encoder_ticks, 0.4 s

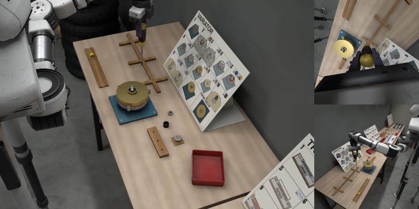R joints -85 104 79 87 76 102 40, 655 349 1103, 0 0 -100, 70 71 0, 31. Torso joints 669. Base. Camera 248 -831 1982, 26 64 -72, 93 -36 3
1078,3235,2945,3040,2914,3205,2504,31,669,0,0,2048

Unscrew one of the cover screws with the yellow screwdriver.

1077,3238,2907,3110,2894,3219,2970,0,668,0,0,2048
